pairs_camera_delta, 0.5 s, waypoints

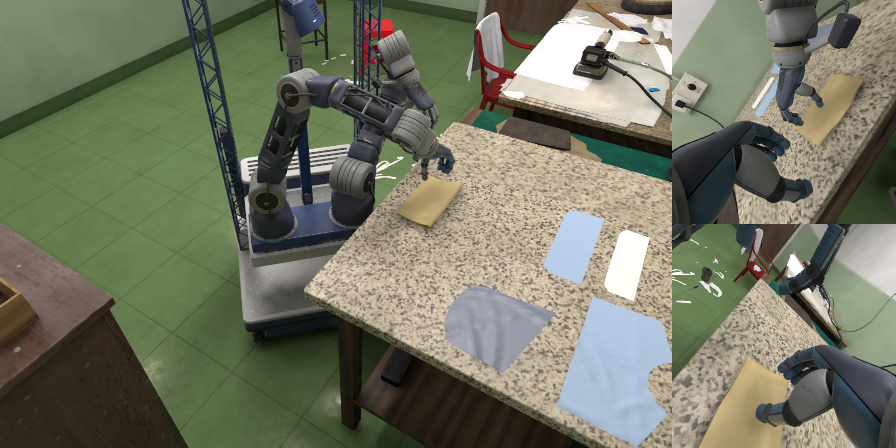R 265 -142 1293, 6 71 70, 81 -44 39, 46, tips 12 10 105, 18 68 105, 3 69 105, -10 69 102. L 228 -276 1331, 2 74 68, -73 -45 52, 46, tips 13 -10 105, 18 -68 105, 3 -69 105, -11 -69 102. Camera 1602, -3 -74 -68

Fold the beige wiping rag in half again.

R: position x=+25 y=-7 z=+13 rotation rx=-0.2 ry=-12.1 rz=-12.1 grip=-1 thumb thumb_x=+0 thumb_y=+0 thumb_z=-1 index index_x=+0 index_y=+0 index_z=+0 middle middle_x=+0 middle_y=+0 middle_z=+0 | L: position x=+0 y=+0 z=+0 grip=+1 thumb thumb_x=+0 thumb_y=+0 thumb_z=+0 index index_x=+0 index_y=+0 index_z=+0 middle middle_x=+0 middle_y=-1 middle_z=+0
